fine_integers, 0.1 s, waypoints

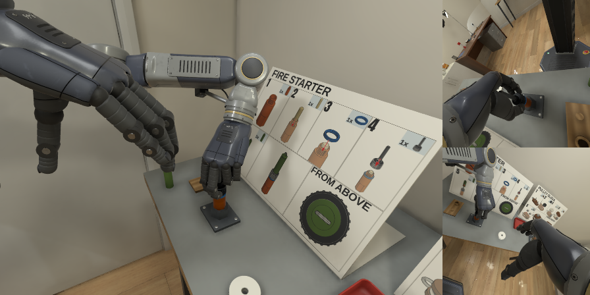R 424 -52 283, 0 0 -100, 100 0 0, 96, tips 15 -12 123, 21 106 124, 4 106 125, -13 107 122, -28 104 102. L 569 108 87, 0 0 -100, 63 78 0, 23, tips 17 -27 124, 25 -65 126, 5 -66 125, -10 -43 56, -22 -42 51. Camera 498 -287 421, 16 84 -51, 98 -20 -1
42416,-5250,28314,22213,22213,-42,9600,1492,-1201,12307,2112,10562,12425,393,10631,12533,-1256,10666,12163,-2816,10434,10224,56942,10797,8723,10458,29617,-79,2305,1657,-2744,12418,2464,-6530,12553,548,-6568,12525,-1047,-4284,5579,-2204,-4191,5108

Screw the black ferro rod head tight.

42460,-5226,28309,22218,22218,-25,9600,1492,-1200,12307,2112,10562,12425,393,10631,12533,-1256,10666,12164,-2816,10434,10224,57036,10774,8742,10557,29613,-9,906,1519,-4338,11955,2267,-5473,12249,596,-5712,12223,-1022,-4252,5585,-2133,-4105,5174
